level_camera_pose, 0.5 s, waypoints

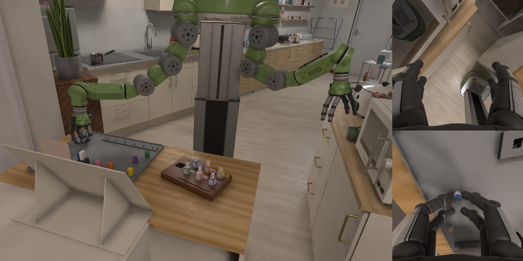R -550 648 1179, -6 99 -12, 90 0 -44, 11, tips 19 -13 147, 18 14 147, -18 13 147, -18 -13 147. L 636 418 1071, 14 98 -15, -91 6 -41, 126, tips 18 74 147, 18 -74 147, -18 -74 147, -18 74 147. Base. Camera 672, 2 43 90, 100 -4 0
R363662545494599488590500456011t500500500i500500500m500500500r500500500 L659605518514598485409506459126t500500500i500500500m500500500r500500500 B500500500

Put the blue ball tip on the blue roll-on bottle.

R363659545494599488590500456010t500501500i500498499m500492500r500508500
